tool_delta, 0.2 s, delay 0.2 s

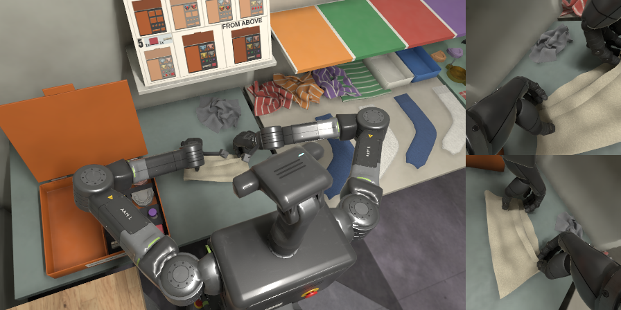R 108 1061 632, 5 100 -5, -72 7 69, 0, tips 15 40 123, 21 55 125, 4 55 125, -13 49 122, -28 52 109. L -59 1081 625, 0 100 0, 9 0 -100, 50, tips 11 -3 124, 21 -68 125, 4 -69 125, -12 -69 122, -28 -70 109. Base. Camera 1901, 6 86 51, 100 -7 0

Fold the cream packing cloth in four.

R500500501500500504500t500506498i500495498m500498499r500501500l500500500 L500499495500500500502t500501500i500500501m500501500r500500500l500500500 B500500500
